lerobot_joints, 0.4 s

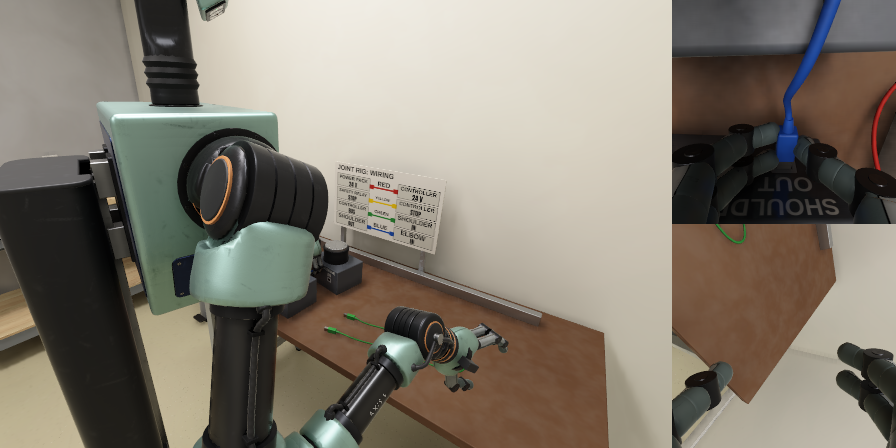R joints -23 17 130 -4 -57 25, 469 -311 234, 78 -14 -61, 60 -11 79, 80, tips 0 -48 146, 12 48 147, -12 48 146. L joints 23 19 62 14 -82 -91, 539 419 63, 6 8 -99, -13 99 7, 9, tips 0 15 146, 12 -11 145, -12 -11 145. Torso joints 885. Base. Camera -53 -521 717, 56 74 -38, 81 -59 2
{"right_j1.pos": -22.9, "right_j2.pos": 16.5, "right_j3.pos": 130.2, "right_j4.pos": -4.2, "right_j5.pos": -57.2, "right_j6.pos": 24.6, "right_grip.pos": 63, "right_thumb_x.pos": 0.0, "right_thumb_y.pos": -48.4, "right_thumb_z.pos": 145.7, "right_index_x.pos": 11.5, "right_index_y.pos": 48.3, "right_index_z.pos": 146.5, "right_middle_x.pos": -11.5, "right_middle_y.pos": 48.3, "right_middle_z.pos": 146.5, "left_j1.pos": 22.6, "left_j2.pos": 19.2, "left_j3.pos": 62.2, "left_j4.pos": 13.7, "left_j5.pos": -81.9, "left_j6.pos": -91.0, "left_grip.pos": 7, "left_thumb_x.pos": 0.0, "left_thumb_y.pos": 14.8, "left_thumb_z.pos": 146.2, "left_index_x.pos": 11.5, "left_index_y.pos": -10.7, "left_index_z.pos": 144.9, "left_middle_x.pos": -11.5, "left_middle_y.pos": -11.0, "left_middle_z.pos": 145.0, "t1.pos": 885.3, "forward.pos": 0.0, "left.pos": 0.0, "turn_left.pos": 0.0}

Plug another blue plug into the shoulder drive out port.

{"right_j1.pos": -22.6, "right_j2.pos": 16.1, "right_j3.pos": 130.0, "right_j4.pos": -4.3, "right_j5.pos": -57.3, "right_j6.pos": 24.1, "right_grip.pos": 63, "right_thumb_x.pos": 0.0, "right_thumb_y.pos": -48.1, "right_thumb_z.pos": 145.7, "right_index_x.pos": 11.5, "right_index_y.pos": 48.3, "right_index_z.pos": 146.6, "right_middle_x.pos": -11.5, "right_middle_y.pos": 48.3, "right_middle_z.pos": 146.5, "left_j1.pos": 25.8, "left_j2.pos": 18.4, "left_j3.pos": 56.9, "left_j4.pos": 12.6, "left_j5.pos": -81.3, "left_j6.pos": -91.6, "left_grip.pos": 0, "left_thumb_x.pos": 0.0, "left_thumb_y.pos": -14.1, "left_thumb_z.pos": 130.2, "left_index_x.pos": 11.5, "left_index_y.pos": 9.2, "left_index_z.pos": 135.2, "left_middle_x.pos": -11.5, "left_middle_y.pos": 10.2, "left_middle_z.pos": 134.0, "t1.pos": 885.2, "forward.pos": 0.0, "left.pos": 0.0, "turn_left.pos": 0.0}
